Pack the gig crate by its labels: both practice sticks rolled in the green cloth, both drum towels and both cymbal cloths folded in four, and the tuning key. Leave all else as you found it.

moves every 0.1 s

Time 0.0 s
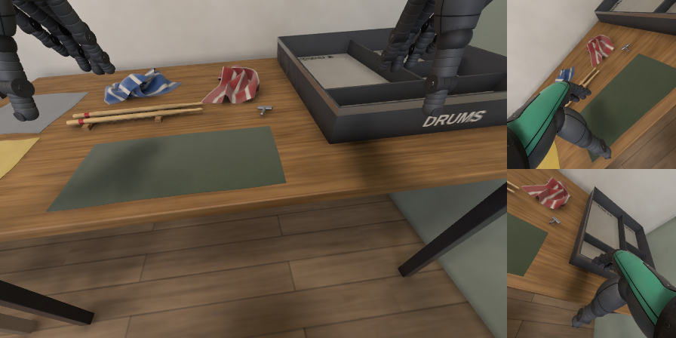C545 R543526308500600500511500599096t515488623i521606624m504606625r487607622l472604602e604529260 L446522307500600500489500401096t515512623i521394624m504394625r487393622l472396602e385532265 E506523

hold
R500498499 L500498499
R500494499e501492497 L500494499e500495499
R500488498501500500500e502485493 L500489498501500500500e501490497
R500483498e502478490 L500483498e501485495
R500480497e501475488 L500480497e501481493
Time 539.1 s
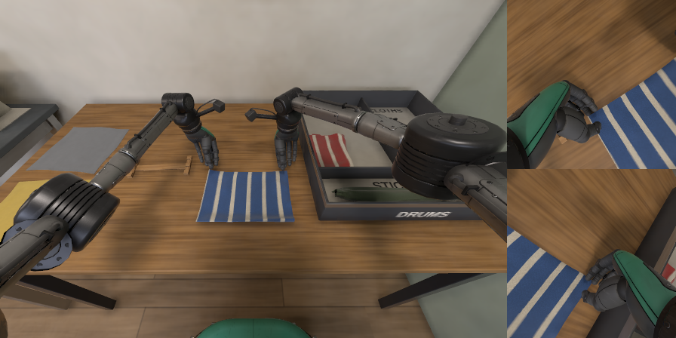C548 R523623364508585449502551586018t515530624i521563626m504563625r488564622l472566610e564549298 L465622365516584448488450414019t515470624i521436625m504437625r488436622l472434609e429570289 E500543

R499480503510491502500 L500480499510506503500
R499476502512489503500 L500477498512508503500
R499476502512489504500 L500477498513509503500
R500484501508493503500 L500485498509506502500
L500494499
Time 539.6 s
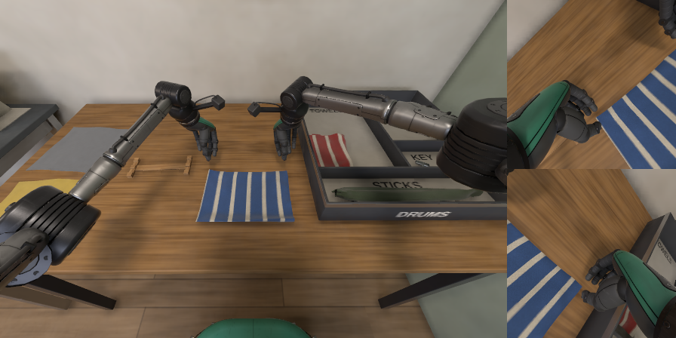C548 R523613367511594467486534593018t515530624i521563626m504563625r488564622l472566610e576543297 L465613366506593464479466408019t515470624i521436625m504437625r488436622l472434609e421573285 E500543

R500500500500499500500
L500500501
hold
R499496499502496501500t500495500i500505500m500505500r500505500l500505500 L501495496502504500500t500506500i500494500m500494500r500494500l500494500
R498489498505489503500t500489500i500511500m500511500r500511500l500510500 L503489490505510500500t500511500i500489500m500488500r500490500l500488500
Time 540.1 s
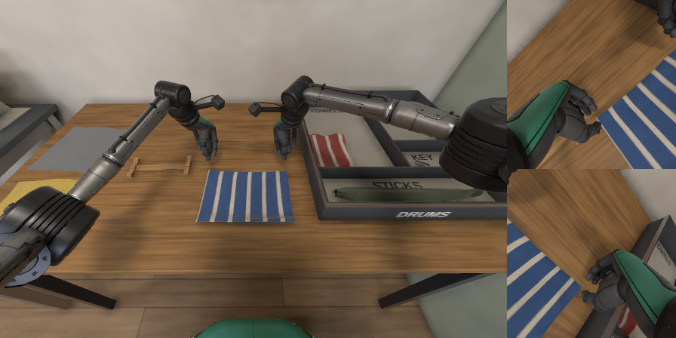C548 R523613366512594468484534593020t515529624i521564626m504565625r488565622l472567610e577542296 L465612365506593465478467408021t515471624i521435625m504435625r488434622l472433609e421573285 E500543

R497483498507484504500t500485500i500515500m500515500r500511500l500513500 L504484484508515500500t500514500i500486500m500485500r500489500l500485500
R497482498507482505500r500510500l500511499 L505483482509517500500m500490500r500490500l500490500
R496484498507482505500r500506500 L506484482508517500500
R496486498506482505500e515496494 L506486483507517499500e484501490
R496488498505483505500 L505488483507517499500
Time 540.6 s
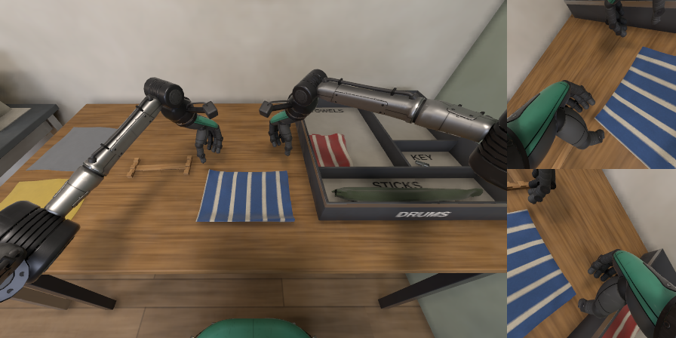C548 R521605366512598483454520587050t515515624i521579626m504580625r488579622l472582609e585541293 L467605358498597478453480414049t515485624i521421625m504421625r488421622l472418609e413575280 E500543

R496489499504483505500 L505490482507517498500
R495492500504483505500 L506492481506516498500
R494494500503483504500 L506495482505516498500
R495497499503484504500 L506498482503517498500
R494499499503484503500 L506499482503517498500
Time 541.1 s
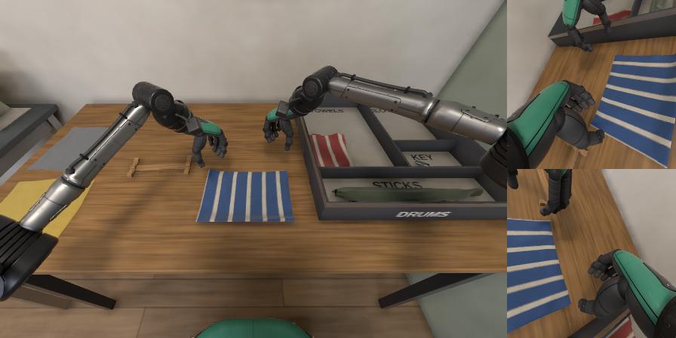C548 R518601366508599492430511570050t515515624i521579626m504580625r488580622l472582609e588542292 L470601349496599489429489430050t515485624i521421625m504421625r488420622l472418609e407577274 E500543

R494500498502484503500 L507500482503517498500
R493500497502484503500 L507500482503517498500
R492500496502484503500 L507500482503517498500
R491500496502484503500 L507500482503516498500
R490501495501485503500 L507500482502516498500
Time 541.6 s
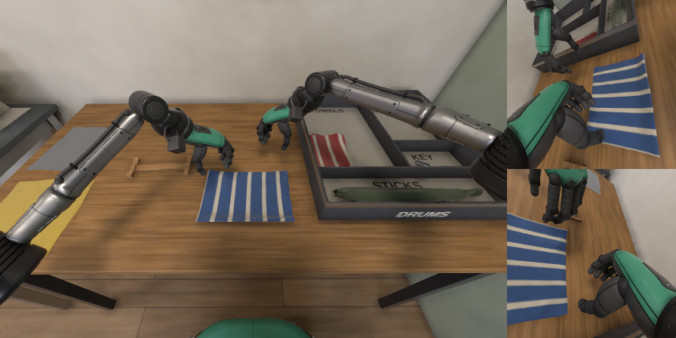C548 R514601365504600498413505548050t515515624i521579626m504580625r488580622l472582609e587546292 L473601340497600496412496453050t515485624i521421625m504421625r488420622l472418609e404578271 E500543

R490502495501485503500e493504503 L508501481501516498500
R490502494500485502500 L509502481501517498500
R490502494500485502500 L510502481501517498500
R488503494500485502500 L510503481501516499500
R488505494500486501500 L510504480501516499500
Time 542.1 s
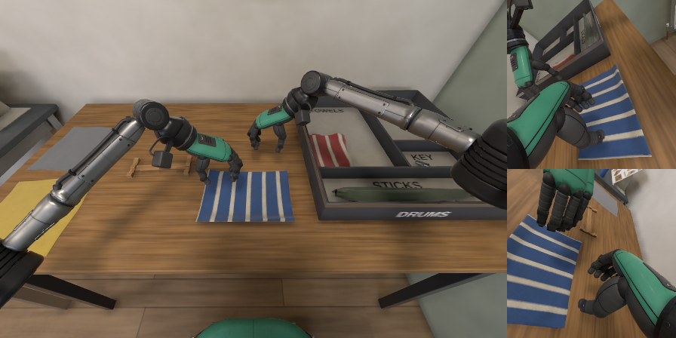C548 R509603363501600500403501524050t515515624i521579626m504580625r488580622l472582609e582548293 L478602331499600499402499480050t515485624i521421625m504421625r488420622l472418609e403579269 E500543

R489504495500489501500 L508504484501513499500
R495502497500494500500 L504502491
R499500499
L500500500499500500500
hold
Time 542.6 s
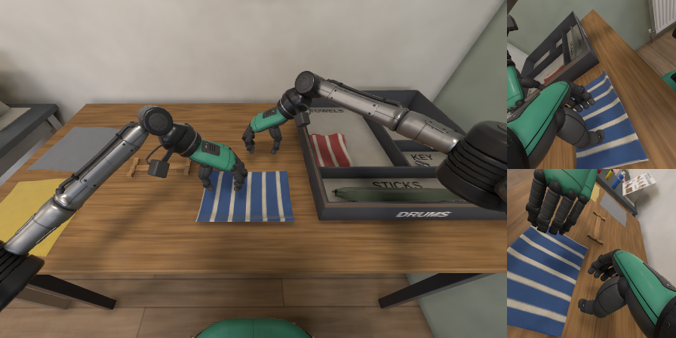C548 R506604361500600500401500514050t515515624i521579626m504580625r488580622l472582609e579550294 L480604327500600500400500491050t515485624i521421625m504421625r488420622l472418609e403580268 E500543

hold
R491512497500497500500 L511512495500503500500
R482525494500494501500 L521525491500505499500
R478532493500492501500 L526531488500506499500
R481529495501493500500 L522527491501506499500
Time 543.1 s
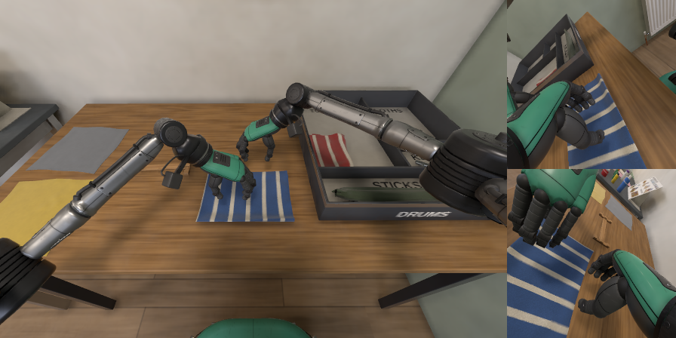C548 R501612360499600499400499507050t515514624i521579626m504580625r488580622l472582609e574554295 L486611324501600500400501497050t515485624i521421625m504421625r488420622l472418609e407583268 E500543

R485525495501495500500 L518524493501505499500
R489522495500497500500e488507501 L513522495
R493519497 L509519496500501500500
R495517498 L504517498
R498516499 L503515499
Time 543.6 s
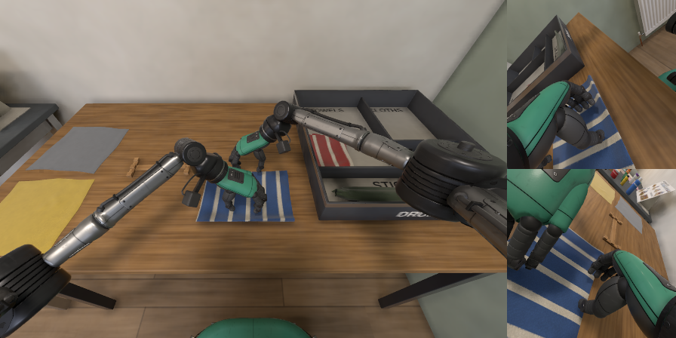C548 R495623358500600499400500502050t515514624i521579626m504580625r488580622l472582609e568558295 L493622322501600500400501502050t515485624i521421625m504421625r488420622l472418609e411587267 E500543

R499514499 L502514498
R499512500 L502512498
R499510500 L501511499
R499507500 L501509500
R499507500 L500508500
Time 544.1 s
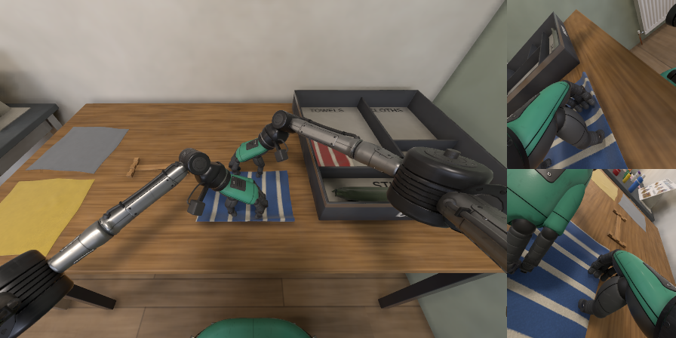C548 R495628358500600500400500502050t515514624i521579626m504580625r488580622l472582609e565561294 L494628321501600500400501502050t515485624i521421625m504421625r488420622l472418609e412588265 E500543

R500506500 L499506499
R500505500 L499506499
R500504500 L499505499
R500504500 L500505500
R501504500
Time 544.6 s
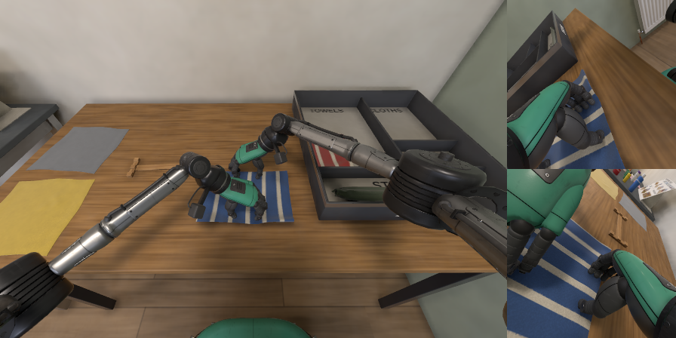C548 R494630358499600500400499502050t515514624i521579626m504579625r488580622l472582609e564562295 L493630321501600500400501502050t514485624i521421625m504421625r488420622l472418609e412589265 E500543

hold
Lt501500500
Ri501500499
hold
Rt500508500i500494500m500495500r500494500l500493500 Lt501494500i500505500m500505500r500506500l500506500
Rt500513500i500489500m500489500r500489500l500487500 Lt500488500i500511500m500511500r500511500l500511500
Ri500489500m500488500r500489500l500493500 Li500512500m500512500r500511500l500511500
Rt500503499i500499500m499500500r500496500l500497500 Lt500498500i500501500m500500499r500505500l500505500
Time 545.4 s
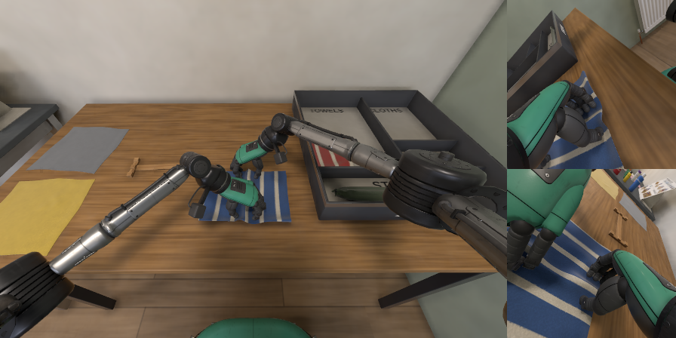C548 R494630358500600500400500502033t515522625i521569625m504570625r488570622l472572609e564562295 L493630322501600501400501502033t514479624i521430626m504430625r488430622l472428609e412589265 E500543

Rt501508499i500497500m500499500r500496500l500496500 Lt501494499i500503499m500501499r500504500l500504500
Rt501512498i499495499m500498500r500496500l500495500 Lt501489498i500505499m500502500r500504500l500504500
Lm500504500
Rt501508498i500496499m500498500r500497500l501497500
Rt500505499i500496500m500498500r500497500l500497500 Lt501495499i500504499m500502500r500502500l500502500
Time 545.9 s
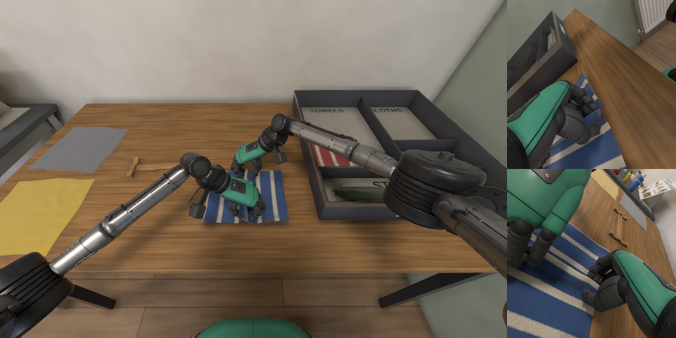C548 R494630358499600500400499502019t516533623i521565624m504567624r488565622l472567609e564562294 L494630321501600500400501502021t515469623i521434625m504433624r488435622l473433609e412589265 E500543

Rm500498500 Lm500502500r500502500l500503500
Rt500503500r500498500l500498500 Lm500502500
Rt500501500m500498500r500498500l500498500 Lt500497500i500503500m500502500r500502500
Rt500499501m500499501r500498500l500498500
Rt500498501i500499500l500498500 Li500504500l500501500
Rt500498501r500499500 Lm500502501r500502500l500502500
Rt500501500i500498500m500498500r500498500l500498500 Lt501496499i500504499m500502500l500502500
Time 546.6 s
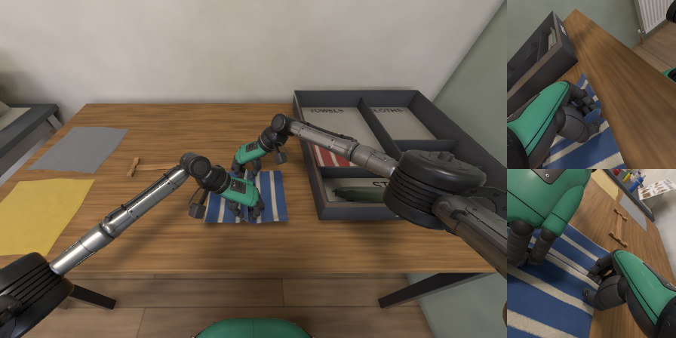C548 R494630358499600500400499502014t516535623i521562625m504564625r488560622l472562609e564562294 L494630321502600500400502502014t515466623i521437625m504436625r488440622l473438609e412589265 E500543

Rt500505498i500496499m500497499 Lt501495499i500505499m500503500r500502500l500502500
Rt500506498i500495499m500497500 Ll500502500
Lr500502500
Lt501496499i499503499m500502500
Rm500498500r500499500l500499500 Li499503500l500501500
Rt500504499 Lr500501500
Ri500497499 Lt501497500m500501500l500501500
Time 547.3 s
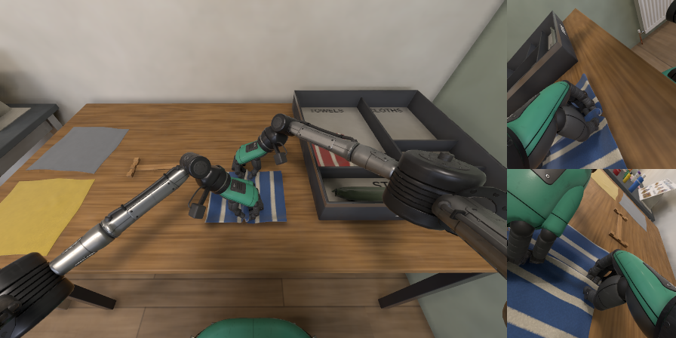C548 R494630358499600500400499502008t516538622i521559624m504561624r488557622l472559609e564562294 L494631321502600500400502502007t515462622i520441625m504440624r488443622l473441609e412589265 E500543

Rr500499500 Lt501496499i500503499m500502500r500502500l500502500
hold
Ri500497499 Lt501495499i500504499m500502500
Ll500501500
hold
Li500504499m500503500r500502500l500501500
Rt500504499 Lt501495499l500501500
Li500505499m500503499
Rl501499500 Lt501494498l500501500
Rm500498500 Lr500501499l500501500
Lm500503499
hold
Lt502493498
hold
hold
Lr500501500
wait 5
Rt501510497i499494499m500497499 Lt502488496i500507498m501504499
Rt501514495i499492498m500495499 Lt503483494i500510496m501505498
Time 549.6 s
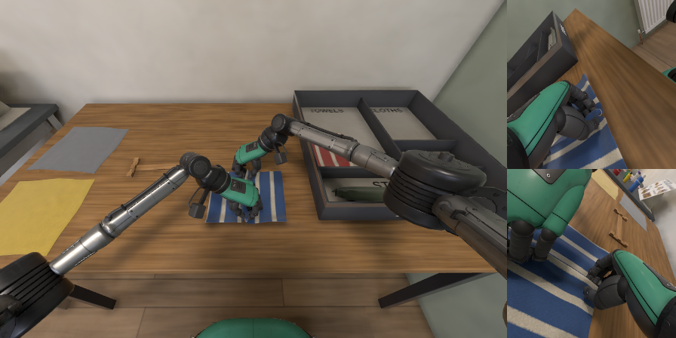C548 R494630358499600500400499502006t516538622i521559624m504561624r488557622l473558609e564562294 L494630321502600500400502502004t515462623i521443625m504442625r488447622l473445609e412589265 E500543

Rt501514494i500491497r500499500 Ll500501500
Rt501514495i500491497m500495499l500499500 Li499510496m500505498r500501500
R501503500r500498500l500498500 L499503499
Ri499491497 Lt503484493m500505498
Rt501514495i499490497m500496499r500498500 Ll500501500
Rl500499500 Lt503484494
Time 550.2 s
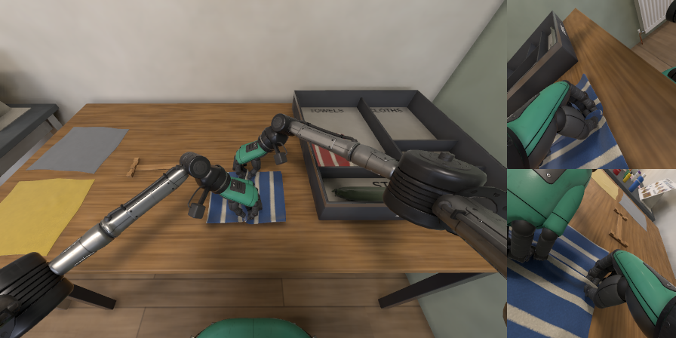C548 R494630358499600500400499502002t516541622i521558625m504558624r488555622l473557609e564562294 L493630321502600500400501502001t513460622i521444625m504443624r488447622l473446609e412589265 E500543

R501502500t501515494r500498499 L500502500
R501499500i500489496m501496498r500498499l500499500 L500498499r500501500
R500496500 L500495499i499511496
R500491500 L500492499t504485494m500505499
R500488499m500496499 L500489499r500501500
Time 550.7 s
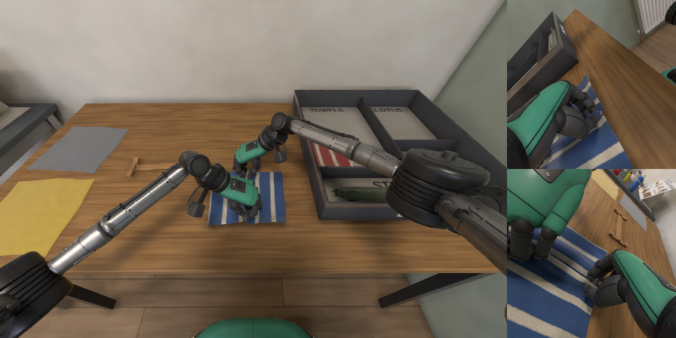C548 R494629358500600500400500502002t516541623i521557625m504557624r487554622l473555609e565561294 L493629321501600500400501502000t513459622i521445625m504445624r488448622l473446609e411588265 E500543

R500486499 L500487499r500501500l500501500
R500486500500499500500l500499500 L500485500t504484494r500502500
R500485500r500498500 L500484501
R500484500500499500500 L500483500500499501500i500511496
R500483500i499489496m500496498e503489503 L500482499m500505498
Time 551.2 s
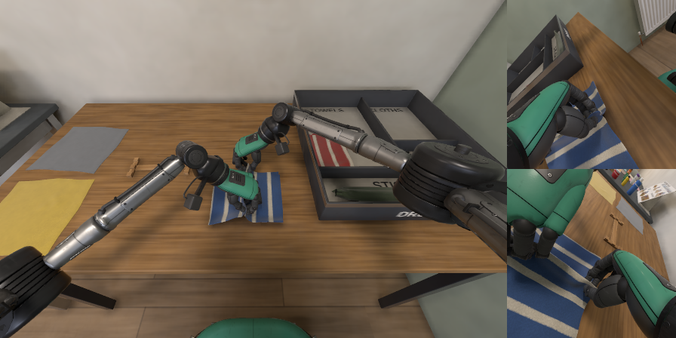C548 R494622357500600500400500501002t516540623i521557625m504557625r487554622l473555609e568558295 L493621321501600500400501501000t513459623i521445625m504445625r487450622l473447609e411587266 E500543

R499485500500499499500t501516493 L500484499500499501500
R499491500 Lt504483493l500501500
L500498499
L500500500i498511496
hold
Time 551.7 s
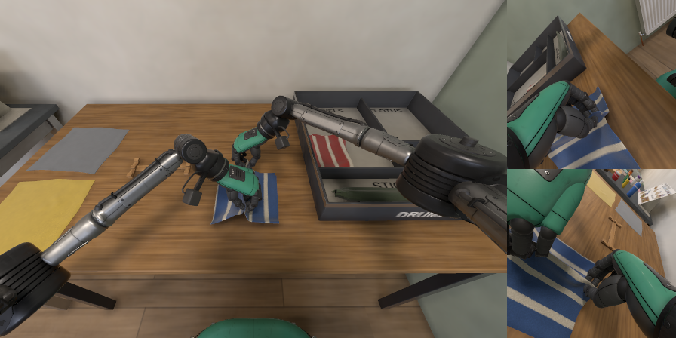C548 R494618358501600500400501500001t516541623i521557625m504557624r487553622l473554609e568556296 L493618321500600500400500500000t514459623i522445625m503446625r487450622l473448609e410586267 E500543

hold
Lm501505498
R500495500 L500496499i499512496r500501500
R501486500 L500486499
R501476501 L500477499
R501472501 L500473499t504482493l500501500
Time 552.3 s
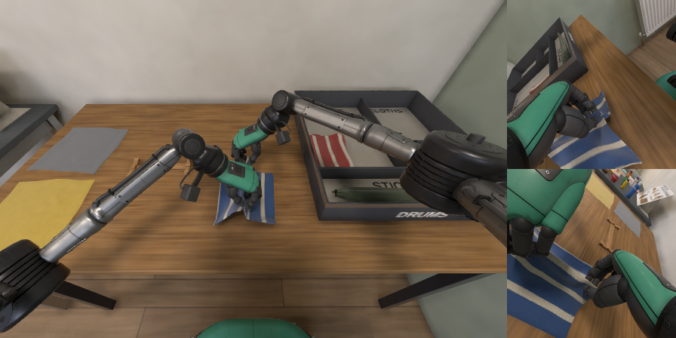C548 R494615358501600500400501500001t516541623i521557625m504557624r487553622l473554609e569554296 L493614321500600500400500501000t513459623i521445625m504446625r487450622l473448609e410585269 E500543

R500473500 L500472499r500501499
R500473500 L500473499
R500474500 L501473500i500512495m500505498
R500473500 L500473500
R500473500e503486502 L500473501t504481492
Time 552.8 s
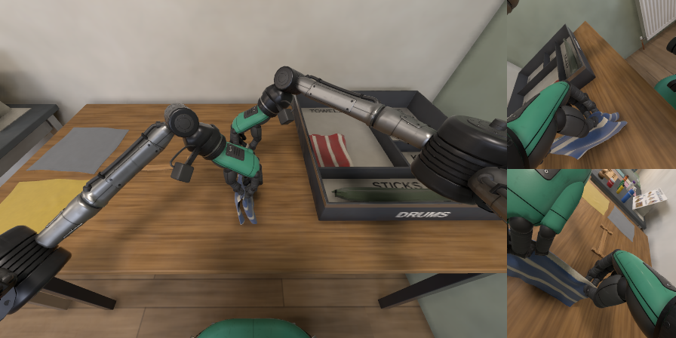C548 R494600358501600500400501500001t516541623i521557625m504557624r487553622l473554609e571549297 L493600321500600500400500501000t514459623i522446625m504446625r487450622l473449609e411581273 E500543

R500473500e502485503 L501474501r500501500
R501474501 L501474501
R501475502 L501474502
R501474502 L502474503
R500474502 L502475503
